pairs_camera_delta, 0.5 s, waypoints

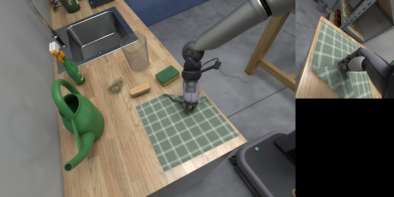R 170 29 583, 18 55 81, -19 83 -52, 0, tips 13 35 106, 18 43 106, 3 39 106, -11 39 102. Camera 543, -18 -55 -82

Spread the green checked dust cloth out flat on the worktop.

position x=-2 y=-28 z=-19 thumb thumb_x=+5 thumb_y=+39 thumb_z=-23 index index_x=-3 index_y=-24 index_z=-12 middle middle_x=+1 middle_y=-11 middle_z=-7 ring ring_x=+0 ring_y=+0 ring_z=+0
